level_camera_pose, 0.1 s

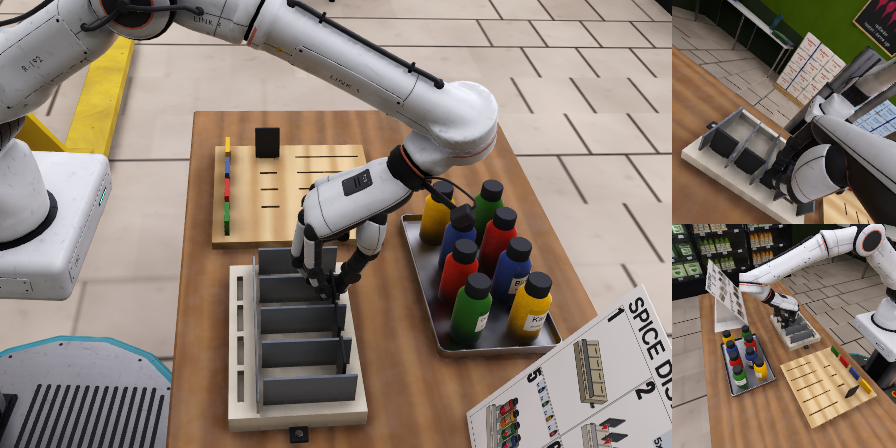R 40 707 698, -6 100 0, -99 -6 -12, 0, tips 21 56 176, 34 77 178, 10 77 177, -14 60 80, -31 59 73. Base. Camera 1644, 4 65 76, 100 -6 0
R510677425494600500401494488000t500500500i500500500m500500500r500500500l500500500 B500500500

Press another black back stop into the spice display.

Rt503527490i497487495m498488494
